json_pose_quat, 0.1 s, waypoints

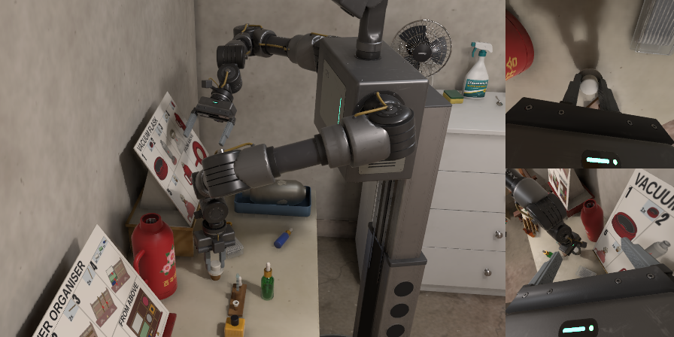R 467 -154 1222, 44 66 -61, 84 -55 1, 110. L 457 42 900, 1 0 -100, -97 -24 0, 32. Base. Camera 525 1297 1955, -12 -86 -50, -99 13 1
{"right": {"position": [0.467, -0.154, 1.222], "rotation": [0.207, -0.789, -0.428, -0.389], "gripper": 0.110}, "left": {"position": [0.457, 0.042, 0.900], "rotation": [0.000, -0.788, 0.616, -0.003], "gripper": 0.032}, "base": [0.000, 0.000, 0.000]}

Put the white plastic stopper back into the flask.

{"right": {"rotation": [0.207, -0.790, -0.426, -0.390]}, "left": {"position": [0.457, 0.043, 0.921], "rotation": [0.000, -0.788, 0.616, -0.002], "gripper": 0.000}}
